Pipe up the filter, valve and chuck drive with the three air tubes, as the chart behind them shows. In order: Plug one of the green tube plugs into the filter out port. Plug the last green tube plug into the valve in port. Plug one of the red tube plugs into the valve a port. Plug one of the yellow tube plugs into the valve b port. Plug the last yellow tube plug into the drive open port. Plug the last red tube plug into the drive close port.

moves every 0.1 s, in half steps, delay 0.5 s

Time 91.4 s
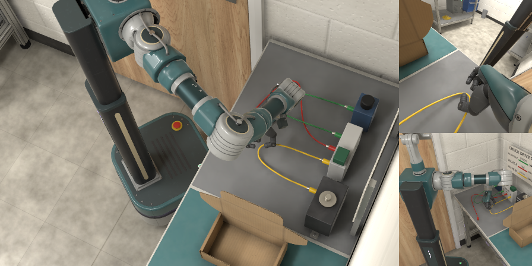C563 R503944457505592460401511512014t517526606i517568607m507543574r490540566l479539560e483855424

R479538517503536505500
R490536506501520502500
R495524503
R498512501
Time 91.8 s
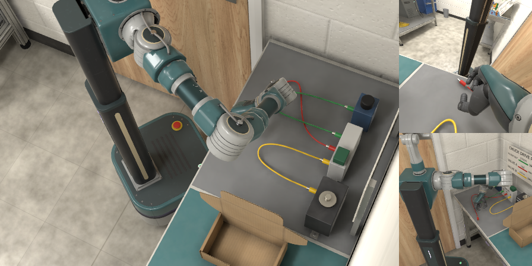C563 R487945471481591463415504553014t517526606i517568607m507543574r490540566l479539560e483855424

hold
hold
hold
R491508496
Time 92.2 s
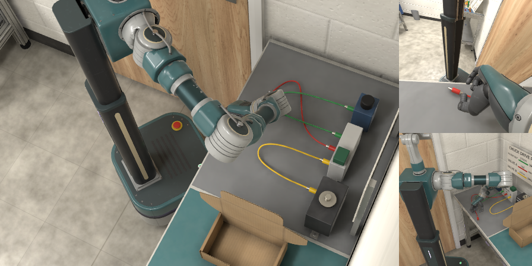C563 R482951476469590471432500573014t517526606i517568607m507543574r490540566l479539560e483857423

R484520492
R479528486
R481528487
R484528490
R489526493e511502507
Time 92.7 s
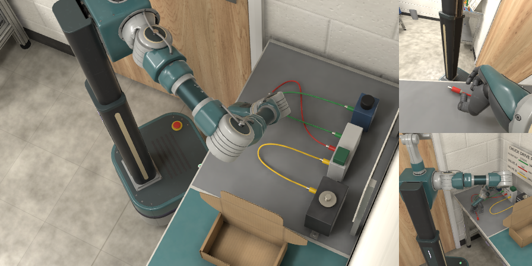C563 R482953476469591471432500574014t517526606i517568607m507543574r490540566l479539560e483857424

R493524496
R498518501
R498512501
R498504501
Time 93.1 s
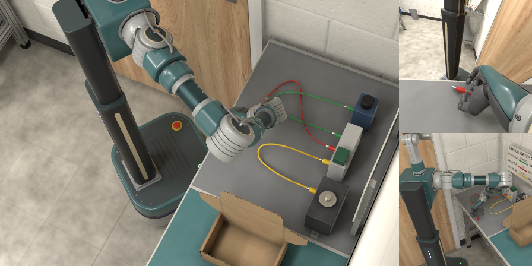C563 R479958474469591471432500573014t517526606i517568607m507543574r490540566l479539560e483858424

Rm499501501
Rt499500501
hold
Ri500501501
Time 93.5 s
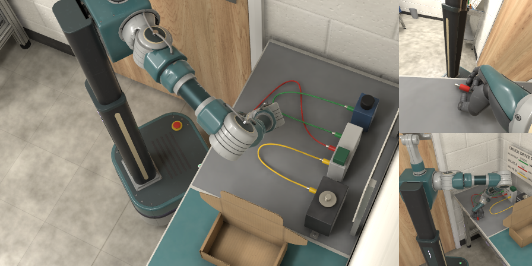C563 R478963473469591471432500573014t517526606i517568607m507543574r490540566l479539560e485859426

hold
R498502500t499504501i500496501
R498500500500502500500
Rt499504500i500495500
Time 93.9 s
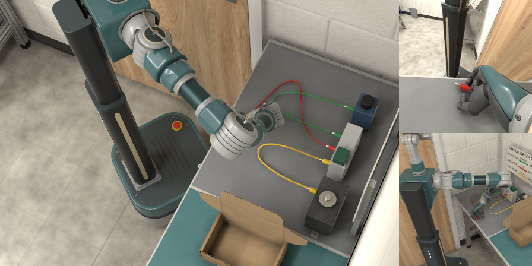C563 R478963473469591471432500573014t518527606i517567607m506544574r490540566l479539560e486859426

R498500500500502500500t500503500i501495500
R498502500i501495500
Rt500502500i501495500
Rt499502500i500495500
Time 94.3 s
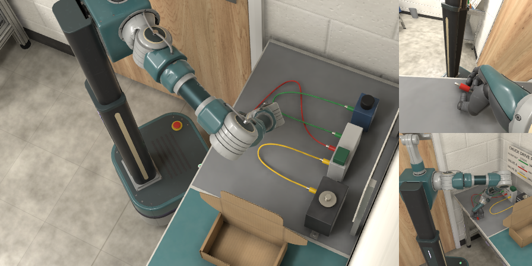C563 R478963473469591471432500574013t518527606i517567608m506544574r490540566l479539560e485859426

R496502499t500502499i500496498
Rt501512494i502488493m501500497r500500498l500500498
Rt502520488i504482487r500500497
Rt503522487i505480486m500500497r500500497l501500497
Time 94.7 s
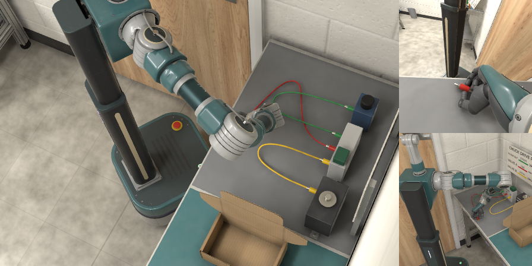C563 R478963473469591472433500574005t518532606i518561608m506544574r490540566l479539560e485859426

Rt502521488i504480487m500500497r500500497
Rt502517492i503484491m500500497r500500497l501500497
Rt501512494i502487494m500500497r500500497
R498494500m500500497r500500497l500500498
